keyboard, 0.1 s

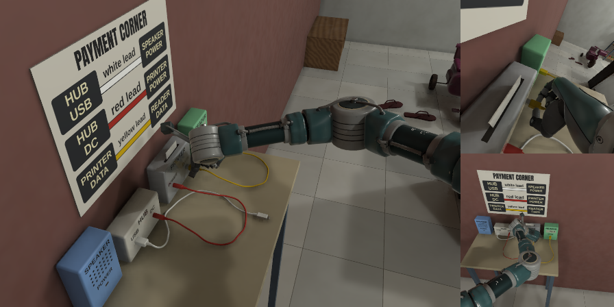R -94 671 801, -32 94 11, 33 0 94, 4, tips 17 33 107, 18 59 109, 6 45 62, -10 42 56, -22 41 51. Base. Camera 702, 0 61 79, 100 0 0

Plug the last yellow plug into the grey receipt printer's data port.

> a2 e1 x4
